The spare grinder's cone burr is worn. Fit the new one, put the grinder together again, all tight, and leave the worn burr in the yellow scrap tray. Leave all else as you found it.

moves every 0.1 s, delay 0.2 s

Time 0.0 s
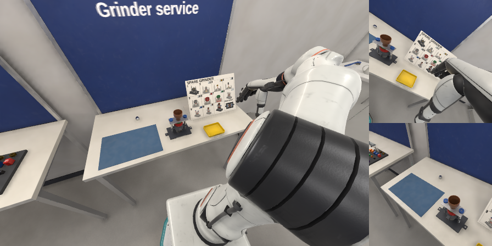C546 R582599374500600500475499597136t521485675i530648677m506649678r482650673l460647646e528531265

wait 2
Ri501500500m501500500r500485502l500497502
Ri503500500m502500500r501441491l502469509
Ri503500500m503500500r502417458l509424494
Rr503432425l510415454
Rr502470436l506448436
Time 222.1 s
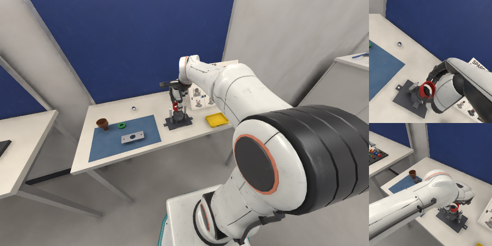C546 R488612396500600501465499594050t521529677i533600678m509601678r485560579l469559572e529532268

R501486500
R501489499
R501492499
R500494499
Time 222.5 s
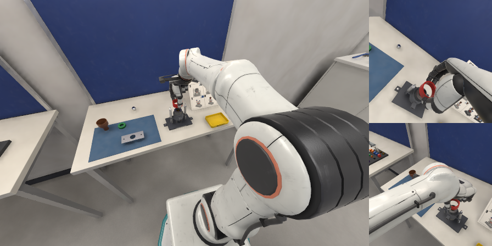C546 R488607396500600501465499594050t521529677i533600678m509601678r485560579l469559572e530532267

R500496499
hold
hold
R495496499
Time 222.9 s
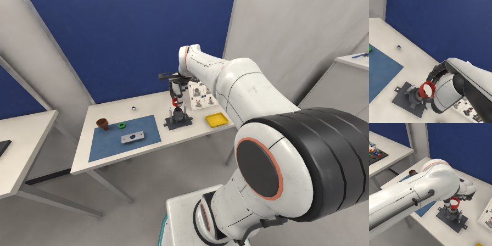C546 R488604396500600501465499594050t521529677i533600678m509601678r485560579l469559572e530532267

R488493499
R480494499
R473497499
R467500498
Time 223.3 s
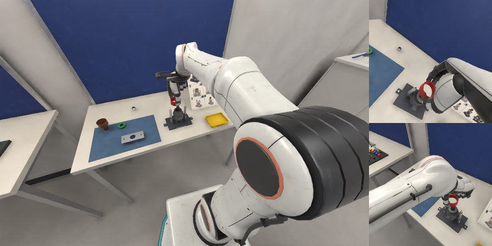C546 R486603396500600501465499594050t521529677i533600678m509601678r485560579l469559572e530532267

R464501498
R463501499
R463502500
R463501499
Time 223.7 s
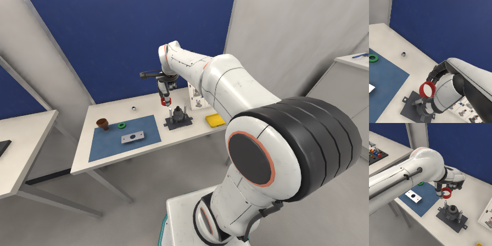C546 R470603395500600500465500594050t521529677i533600678m509601678r485560579l469559572e528532271

R463501498
R463501498
R463502498
R463504498
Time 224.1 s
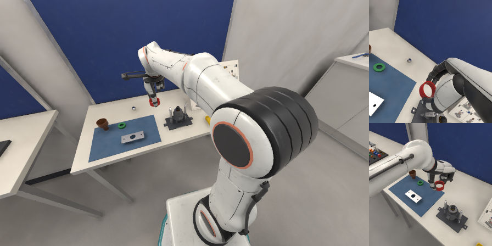C546 R455603395501600500465500594050t521529677i533600678m509601678r485560579l469559572e524533277

R465506498
R467512498
R469518497
R471523497
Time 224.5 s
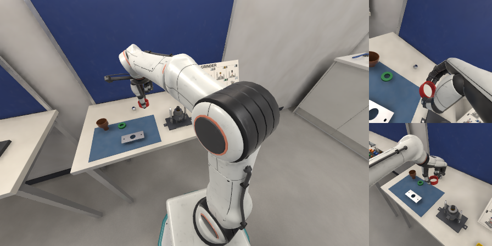C546 R437606395501600500465500594050t521529677i533600678m509601678r485560579l469559572e518534283

R473525497
R476528498
R479530498
R486534498
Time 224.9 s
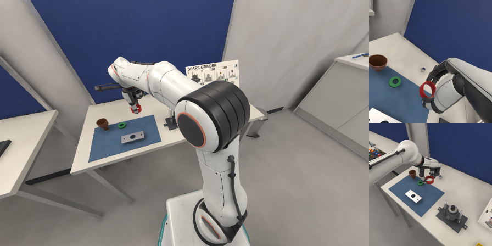C546 R424617394501600500465500594050t521529677i533600678m509601678r485560579l469559572e511537289

R492537497
R498533498
R501528498
R502519499
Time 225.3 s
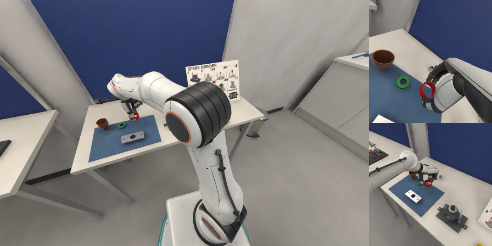C546 R419630393500600500465500594050t521529677i533600678m509601678r485560579l469559572e505539293

R501512499
R501504499
R502501499
hold
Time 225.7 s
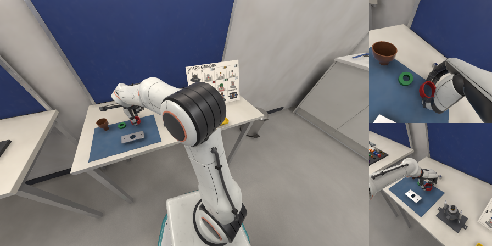C546 R418640393500600500465500594050t521529677i533600678m509601678r485560579l469559572e504540294

hold
hold
hold
Rt502519496r500501500
R501498499
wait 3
R502500500
R502501500
R501502500
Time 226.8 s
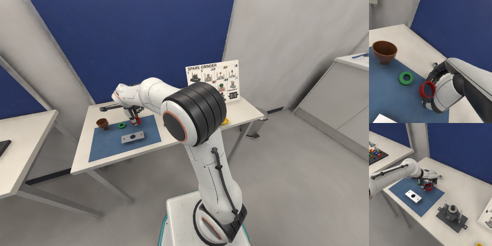C546 R419640393500600501465499594050t521529676i534600678m509601678r486561580l469559572e504540294

R501502499
R501502499
R502502500
hold
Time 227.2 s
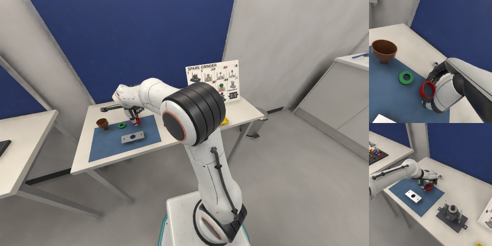C546 R419641393500600501465499594050t521529676i534600678m509601678r486561580l469559572e503540295

hold
Rt501515498i499493499m500492498
Rt500505499i500498499m500497499
Rt500499500i500501500m500501500
Rt500499500i500501500
Rt500499500i500502500m500502500
Rt500498500i500502500m500502500
Rt500495500i500506500m500507500r500499502l500499502
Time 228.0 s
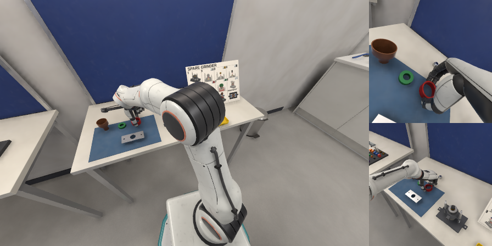C546 R419642393500600501465499594054t522527677i534602678m509602678r486561580l469559572e503540295

R501499499t500490500i500511500m500511500r500496505
Rt500494500r500497509l501497507
Rr500500506l501499504
Rr500500504l502497505
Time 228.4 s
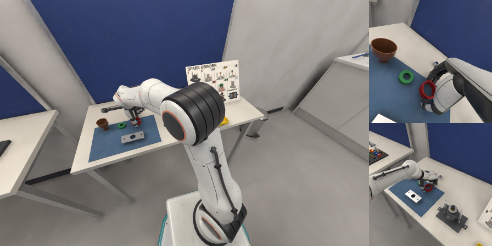C546 R419642393500600501465499594066t522521677i534609678m509610678r486559582l469558574e503540295

Rr500499504l501498504
Rr500498504l501498504
Rr500500503
Rr500501502l500501502
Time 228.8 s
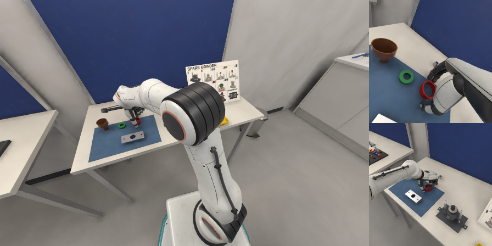C546 R419642393500600501465499594074t522519677i534614678m509614678r486557589l470555580e503540295

Rr500501502
hold
R501497499l500500501
R501491499
R501483499
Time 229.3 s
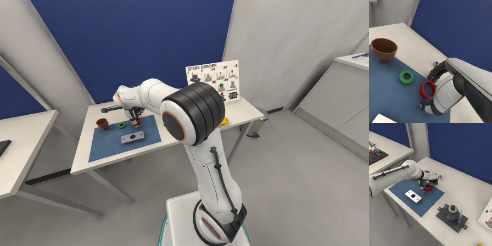C546 R419642393500600501465499594074t522519677i534614678m509614678r486557594l470555584e503540295

R501473499
R503466499
R511461500
R520461501t500501500m500499500
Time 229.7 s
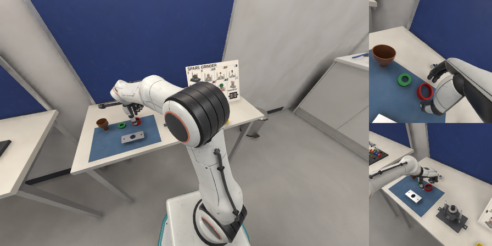C546 R419634393500600501465499594074t522519677i534614678m509614678r486557594l470555585e505539293

R530465501t500506500i500498500m500497499r500500499l500501499
R536471500t500502500m500498500r500499500l500501500
R538475499t500505499i500497500m500497499r500500499l500500499
R538475499t500499500i500500501m500501500r500500501l500500501
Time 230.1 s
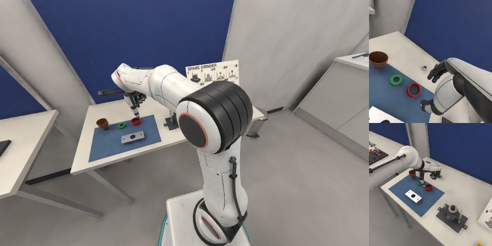C546 R429618393499600501465499594070t522522677i534613678m509612678r486557594l470556584e512536288

R539475499i500500501m500499500
R538475500t500499500m500500501
R539480500i500499499
R541485501r500500499
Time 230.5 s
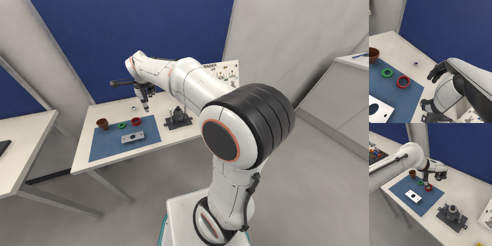C546 R445608393499600501465499594069t522522676i534612678m509612678r486557594l469556585e520533280

R544490503i500499500m500499500
R546495504i500500501
R545498504t500505500i500498500m500497499r500500499l501500499
R545498504t500501501i500498500m500499500r500500501l501500500
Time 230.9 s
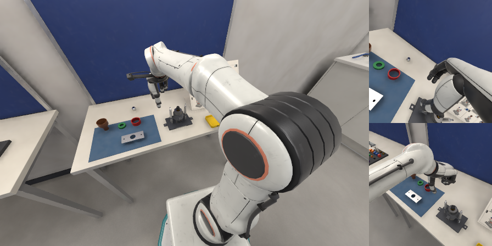C546 R462602394499600501465499594067t522523676i534611678m509611678r486557594l469556585e526532274

R545498503t500505500i500497499m500497499r500500499l500500499
R543501503t499498500i500499500m500501500r500500501l500499500
R532510502m500501500
R520519501i500501500m500501500
